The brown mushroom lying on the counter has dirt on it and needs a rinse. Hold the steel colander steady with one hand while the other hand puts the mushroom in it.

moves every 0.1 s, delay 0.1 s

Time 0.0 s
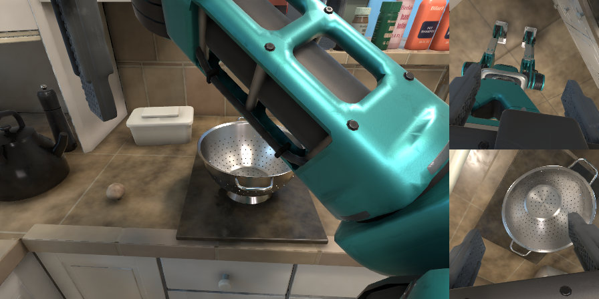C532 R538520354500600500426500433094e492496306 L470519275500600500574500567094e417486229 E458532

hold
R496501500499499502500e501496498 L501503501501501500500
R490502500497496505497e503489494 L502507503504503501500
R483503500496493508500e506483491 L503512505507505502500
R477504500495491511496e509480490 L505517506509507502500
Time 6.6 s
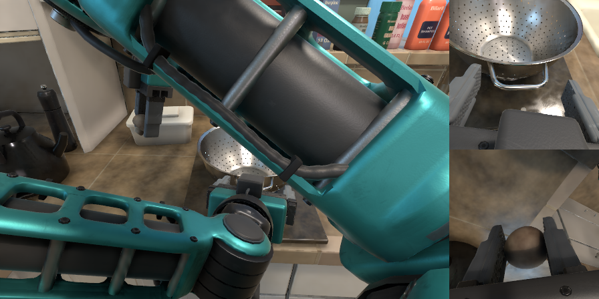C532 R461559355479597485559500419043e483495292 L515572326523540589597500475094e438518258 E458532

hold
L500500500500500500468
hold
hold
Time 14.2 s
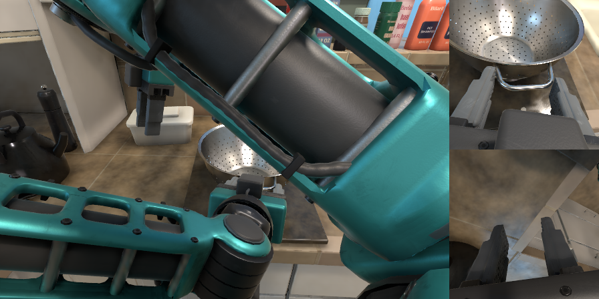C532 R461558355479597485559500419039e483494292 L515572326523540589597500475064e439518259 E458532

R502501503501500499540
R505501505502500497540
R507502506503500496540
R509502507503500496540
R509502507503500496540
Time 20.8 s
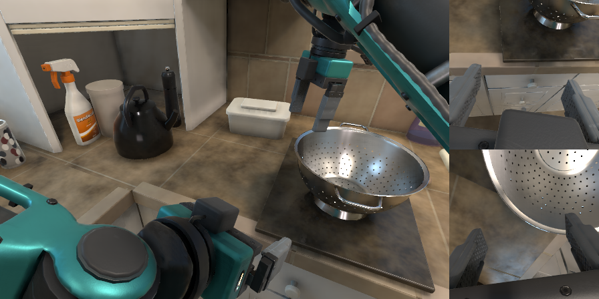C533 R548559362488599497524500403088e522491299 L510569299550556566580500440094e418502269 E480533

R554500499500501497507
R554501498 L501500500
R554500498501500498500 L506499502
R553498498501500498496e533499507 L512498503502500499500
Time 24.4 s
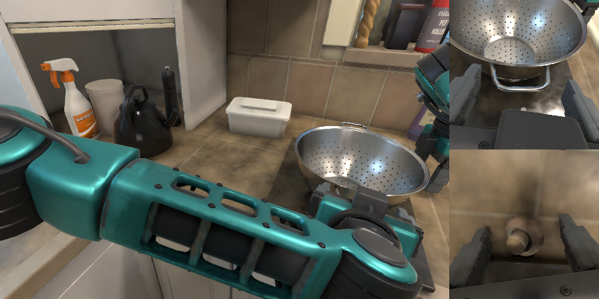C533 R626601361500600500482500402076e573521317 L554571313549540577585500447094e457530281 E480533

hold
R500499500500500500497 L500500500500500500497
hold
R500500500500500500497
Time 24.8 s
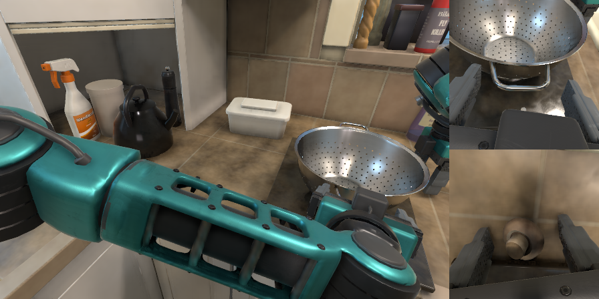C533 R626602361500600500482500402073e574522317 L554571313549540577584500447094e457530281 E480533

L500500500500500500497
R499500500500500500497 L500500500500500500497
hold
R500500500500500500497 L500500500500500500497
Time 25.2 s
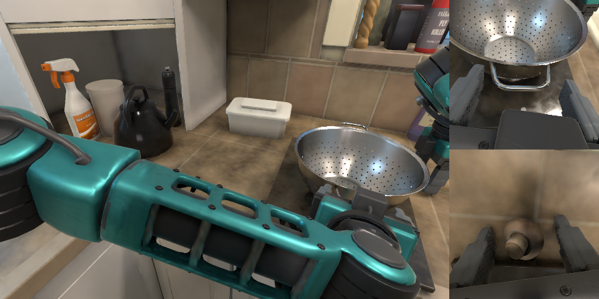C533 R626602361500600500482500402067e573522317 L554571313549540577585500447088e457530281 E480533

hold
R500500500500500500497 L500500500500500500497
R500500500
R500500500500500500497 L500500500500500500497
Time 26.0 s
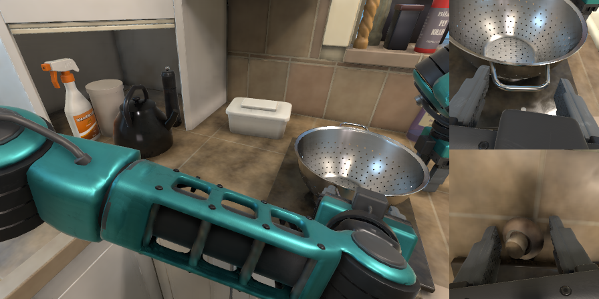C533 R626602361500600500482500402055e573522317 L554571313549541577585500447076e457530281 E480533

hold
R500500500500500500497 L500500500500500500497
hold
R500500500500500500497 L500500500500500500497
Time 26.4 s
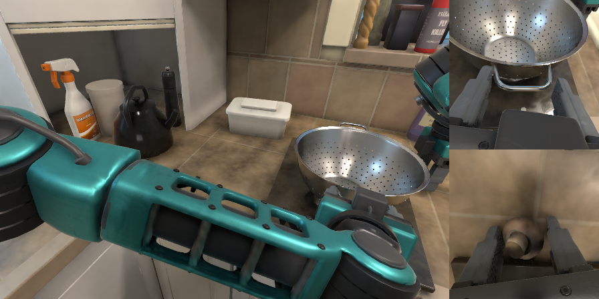C533 R626602361500600500482500402049e573522317 L554571313549540577585500447070e457530281 E480533

hold
R500500500500500500497 L500500500500500500497
hold
R500500500500500500497 L500500500500500500497
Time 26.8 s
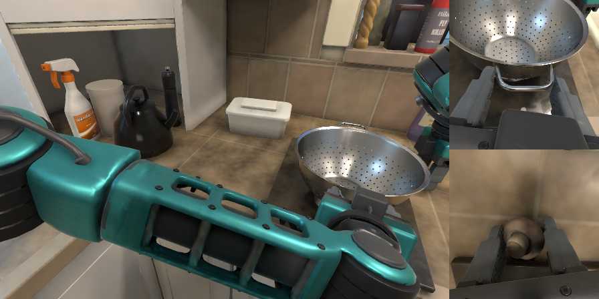C533 R626602361500600500482500402043e573522317 L554571313549540577585500447065e457530281 E480533

hold
R500500500500500500497 L500500500500500500497
hold
R500499500500500500497 L501500501500500500497
R500491501 L501501501500500500497
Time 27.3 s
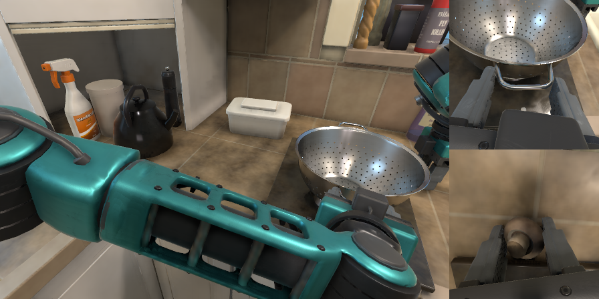C533 R626602361500600500482500402041e573522317 L554571312549540577585500447064e457530281 E480533

R500480501 L500501501500500500497
R500468499 L500501500500500500497
R501461498500500501500
R500463499500499501500 L500501501500500500497
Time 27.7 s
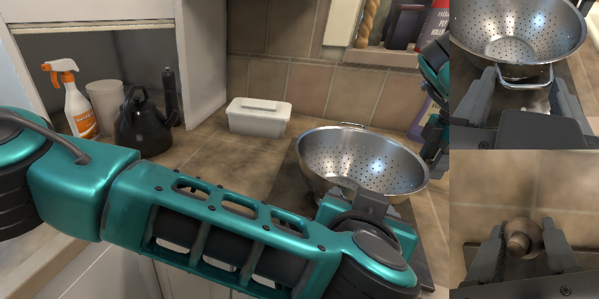C533 R626591361500600500482500402041e572517316 L554571312549540578584500447063e457530281 E480533

R500471500500499501500 L500501501
R500484500 L500500501499500500497
hold
L500500501500500500497
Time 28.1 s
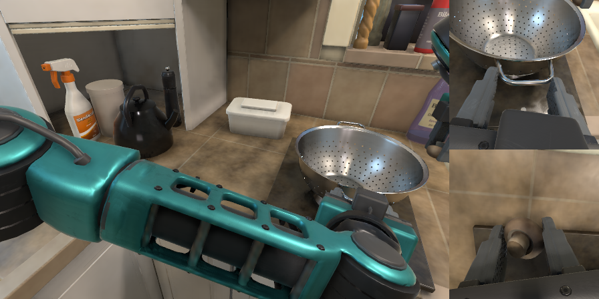C533 R626581361499600501483500401041e572510314 L554571312549541577584500446058e457530281 E480533

hold
hold
hold
R498496499 L498498496
R496490499 L496496492
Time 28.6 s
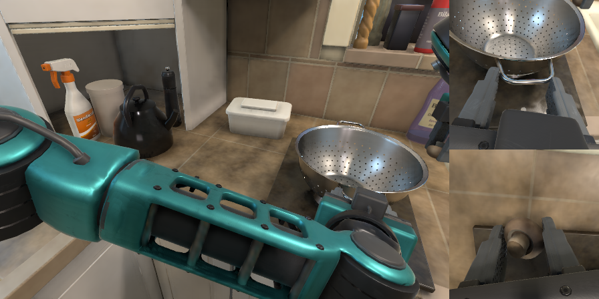C533 R626581361499600501483500401041e572510314 L554571312549540577584500446055e457530281 E480533

R494483499 L497493491500503499505
R493478499 L499493492498504495500
R492474499 L499495496488495481500
R492473499 L500498498476484467500
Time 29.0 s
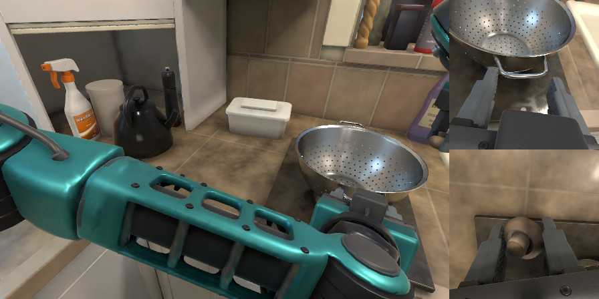C533 R623573360499600501483500401041e569506313 L553568309553539575583492445060e454529281 E480533

R492476499 L499500500471479460497e494540498
R493480499 L500500500471479459500e497519498
R495484499 L500500500471479460500e499503500
R496488500e499493496 L500500500471479460500e500499500
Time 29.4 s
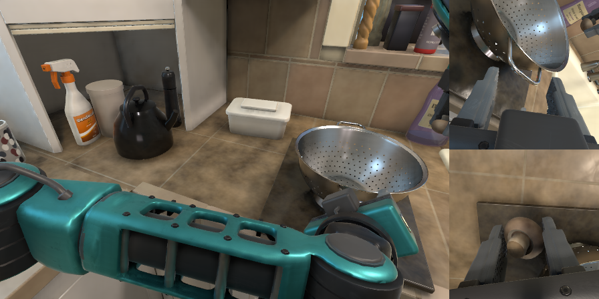C533 R620563360499600501483500401041e566501312 L553568308554540574569429488057e451543281 E480533

R498493500 L500500500471479460500e500499500
R499497500 L501500501473480462497e500497500
L504503506483488477500e503497500
L508506510494496492497e506497500
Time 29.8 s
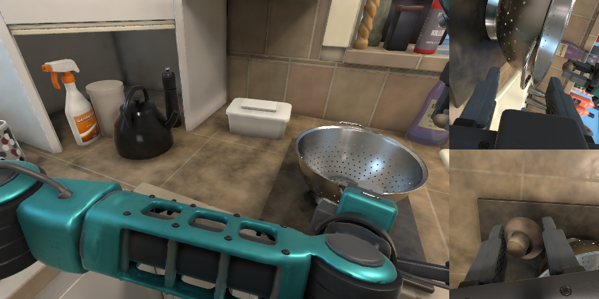C533 R619561360499600501483500401041e566499311 L553569309555539574517408536054e451543281 E480533

L508506511
L506504509500500500497
L503502505
L501500501500500500497
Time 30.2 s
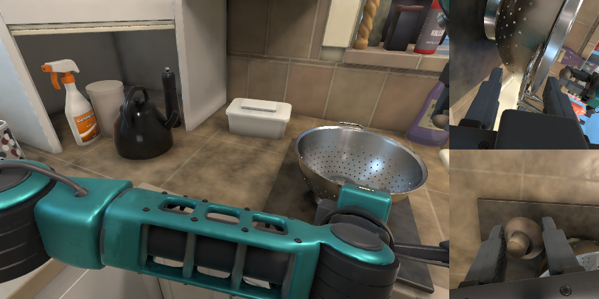C533 R619561360499600501483500401041e566499311 L556571313554540574513409539048e453543281 E480533

hold
L500500500500500500497
hold
L500500500501500500497
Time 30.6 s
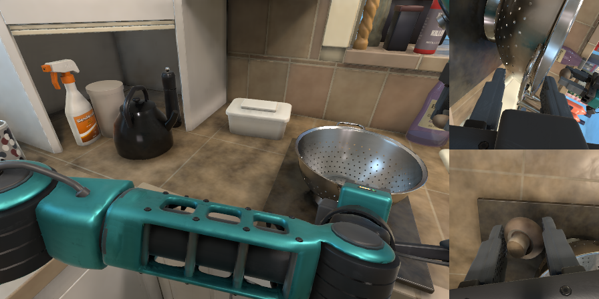C533 R619561360499600501483500401041e566499311 L557571313554540574513409539042e454543281 E480533

hold
L500500500500500500497
hold
L500500500500500500497
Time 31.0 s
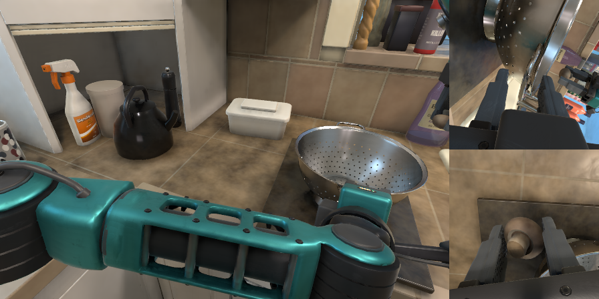C533 R619561360499600501483500401041e566499311 L557571313554539574513409538036e454543281 E480533

hold
L500500500500500500497
hold
L500500500500500500497
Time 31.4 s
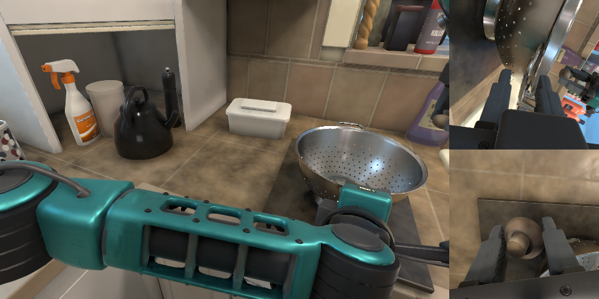C533 R619561360499600501483500401041e566499311 L557571313554539574513409538030e454543281 E480533

hold
L500500500500500500497
hold
L500500500500500500497
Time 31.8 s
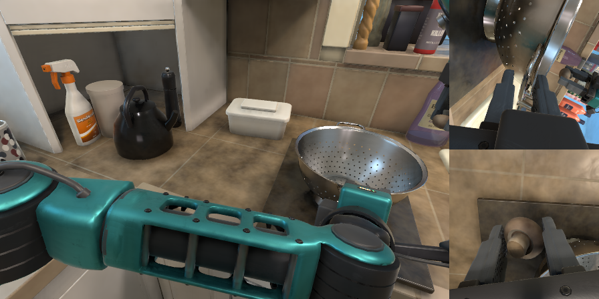C533 R619561360499600501483500401041e566499311 L557571313554539574513409538024e454543281 E480533

hold
L500500500500500500497
hold
L500500500500500500497
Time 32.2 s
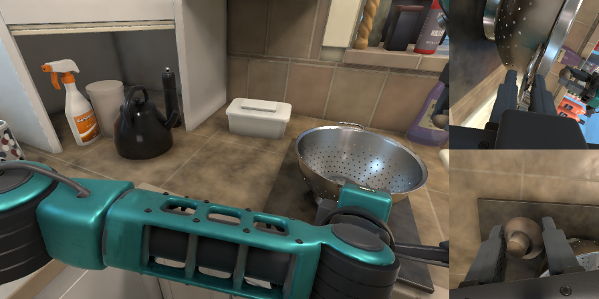C533 R619561360499600501483500401041e566499311 L557571313554539574513409538018e454543281 E480533

hold
L499500500500500500497
hold
L500500500500500500497
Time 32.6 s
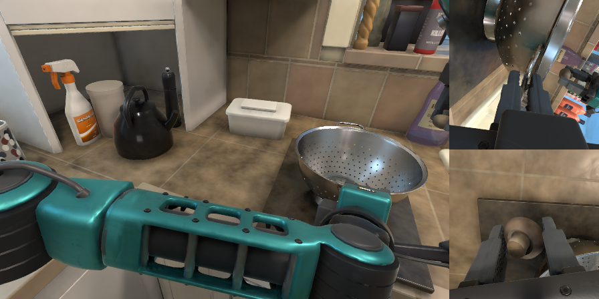C533 R619561360499600501483500401041e566499311 L556571313555539574513409538012e453543281 E480533

hold
L500500500500500500497
hold
hold
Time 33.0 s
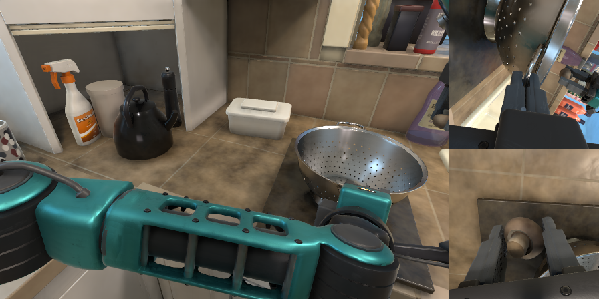C533 R619561360499600501483500401041e566499311 L556571313555539574514409538006e453543281 E480533

hold
hold
L500499500500500500507
hold
hold
L500500500
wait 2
R489499496
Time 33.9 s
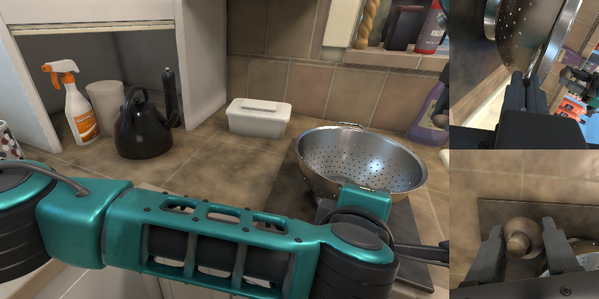C533 R619561360499600501483500401041e566499311 L556571313555539574514409538006e453543281 E480533

R475499492
R462497490500499501500
R454498487500499502500
R451498486500499502500
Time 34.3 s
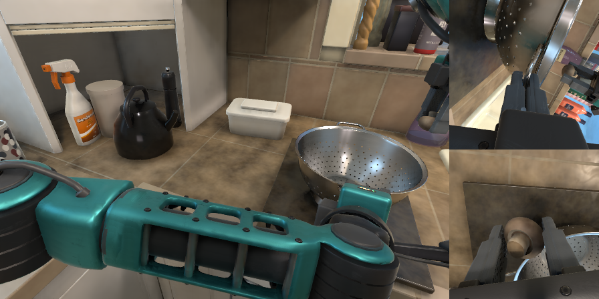C533 R607560356498600501484500401041e555494309 L557571313555539574514409538006e454543281 E480533

R450498485
R450498485500499501500e459488481
R449500486500499502500
R451507486500499502500
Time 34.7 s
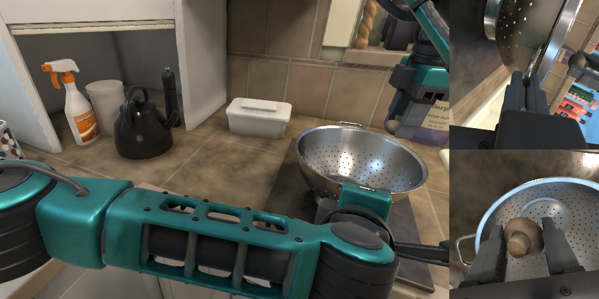C533 R585559350496600502485501401041e536488303 L557571313555539574514409538006e454542281 E480533

R455517487
R469531492499499501500
R483542496e492512506
R493547499500500501500
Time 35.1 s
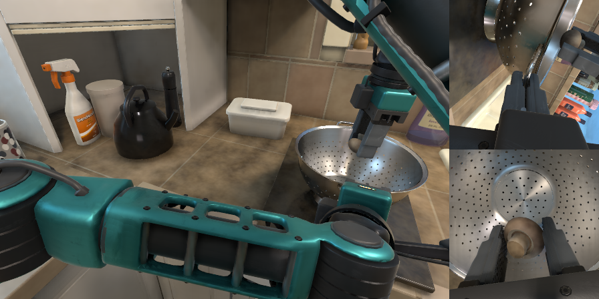C533 R568569345494600501486500401041e521489297 L557571313555539574514409538006e454542281 E480533

R498545499
R500539499
R500531500
R500522500
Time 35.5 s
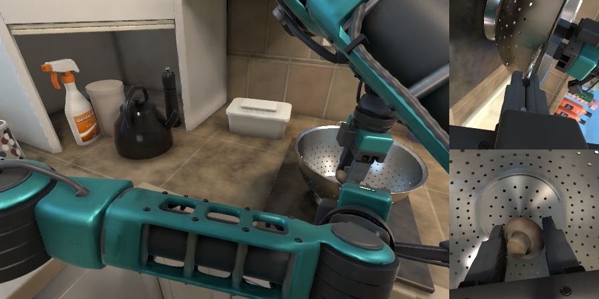C533 R567588345494600501486500401041e521496302 L556571313555539574514409538006e453543281 E480533

R500514500
R500506500
R500502500
hold
hold
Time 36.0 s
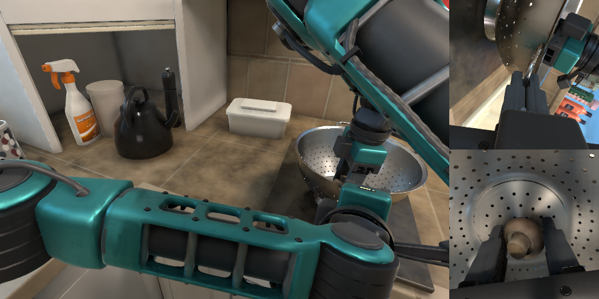C533 R567593345494600502486501401041e522499305 L556571313554539574514409538006e454543281 E480533

R500502500500500500521
hold
hold
hold
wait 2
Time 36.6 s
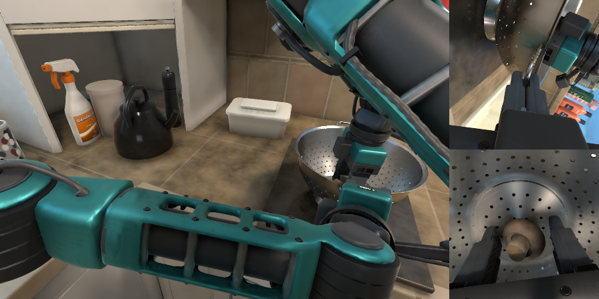C533 R567594345494600502486501401060e522500305 L556571313554539574514409538006e453543281 E480533

R500494500
R500484500
R499472501
R500462501
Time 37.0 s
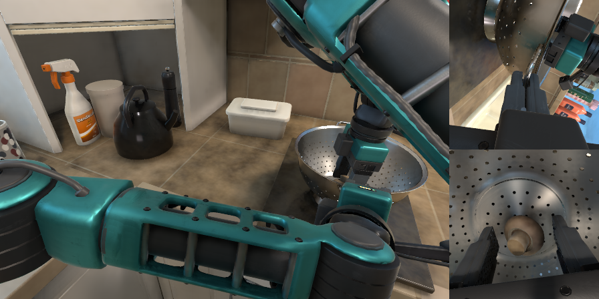C533 R567590345494600502486501401062e522498304 L556571313554539574514409538006e453543281 E480533

R501456501499500500532e500480486
R502453501
R507453500
R513455499
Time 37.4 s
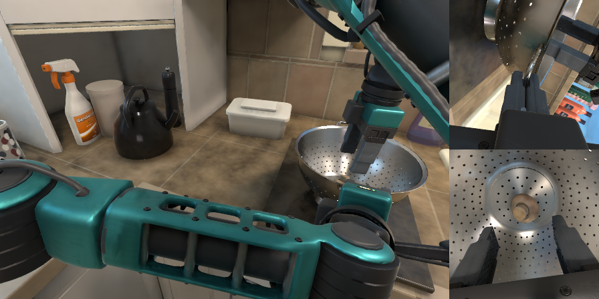C533 R567572345494600501486500401062e521490298 L556571313555539574514409538006e453543281 E480533

R522461498
R531470498
R534479498 L500500500500500500514
R530485498e524492502
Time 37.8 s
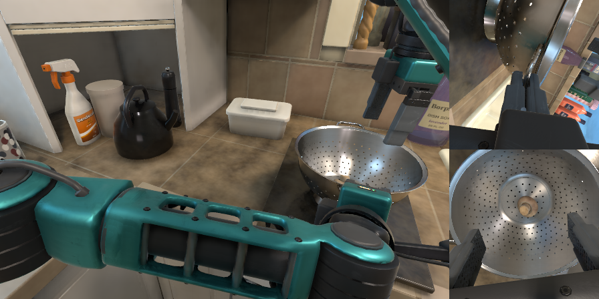C533 R577554345494600501486500401094e527484296 L556571313555539574514409538006e453543281 E480533

R519490499 L500500500500500500524
R508496500
hold
hold
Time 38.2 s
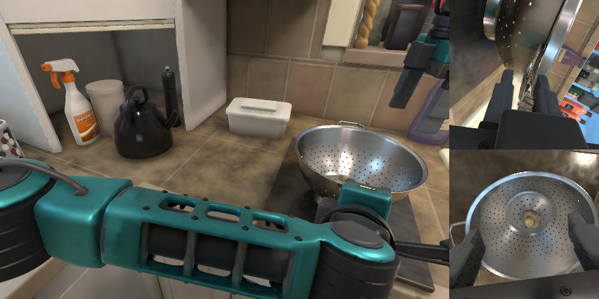C533 R585549344494600501486500401094e534482297 L556570313555539574514409538030e453542281 E480533

L500500500500500500515
hold
hold
hold
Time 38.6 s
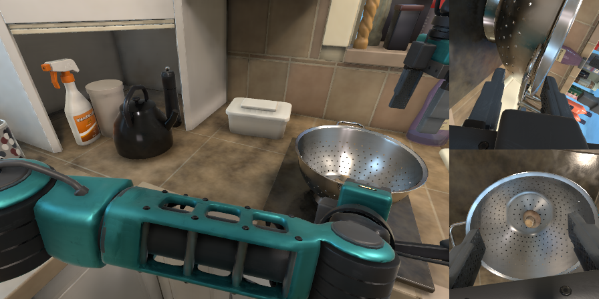C533 R585549344494600501486500401094e534482297 L556570313555539574514409538045e453542281 E480533

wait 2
L498498496500500500506
L493495490
L484492484500500500511
L474490480
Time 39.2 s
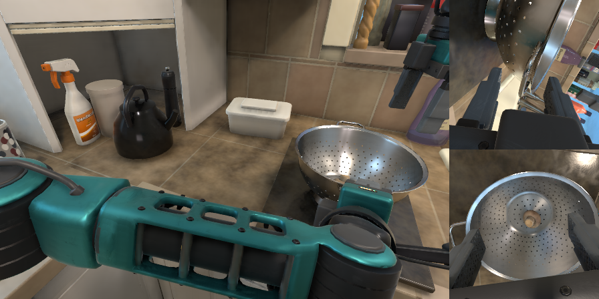C533 R585549344494600501486500401094e534482297 L555569311555539574514409538051e452542281 E480533

L467490481500500500506
L464491484
L466493487500500500507
L473495490e475493497
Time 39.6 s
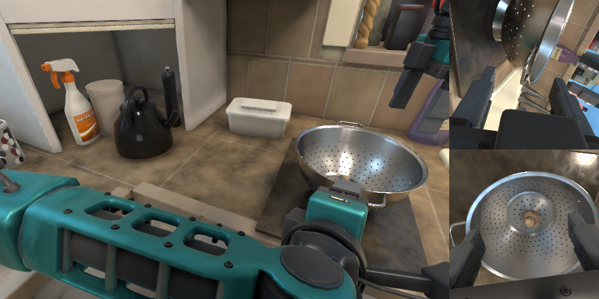C533 R585549344494600501486500401094e534482297 L541565303555539574514409538064e440540281 E480533

L483497494
L493499498
hold
L500500500
